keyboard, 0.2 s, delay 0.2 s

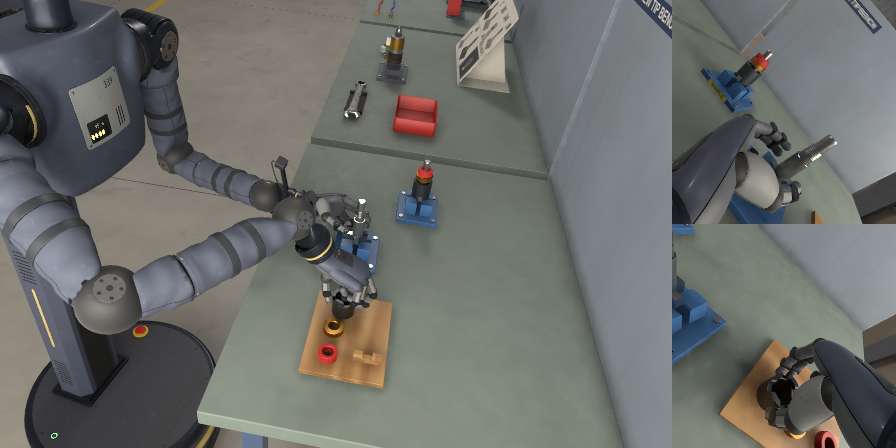R 81 753 726, 0 100 0, 100 0 -5, 40, tips 15 17 125, 24 72 125, 6 73 126, -10 40 66, -21 39 60. L 101 721 918, 60 4 -80, -80 -1 -61, 42, tips 15 -18 124, 23 -75 125, 6 -75 126, -10 -40 64, -22 -39 57. Base. Camera 797, 5 62 78, 100 -8 0

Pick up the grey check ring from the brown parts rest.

R> x19 thumb 1 5 -3 index 0 -3 -1 middle 0 -3 -1 ring 0 0 -2 little 1 0 -1 L> a7 w11 little -1 0 1
